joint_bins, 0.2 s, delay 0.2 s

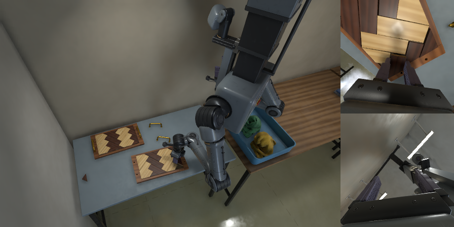R joints -47 8 1 142 -2 75 -3, 210 -232 543, 17 13 98, -8 99 -12, 94. L joints -32 15 -27 124 71 -88 148, 190 225 52, 0 0 -100, 13 -99 0, 38. Torso joints 512. Camera -145 854 1305, 36 -56 -75, -82 -58 4

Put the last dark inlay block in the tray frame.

128 128 128 128 128 128 128 255 127 125 130 127 128 130 126 90 128
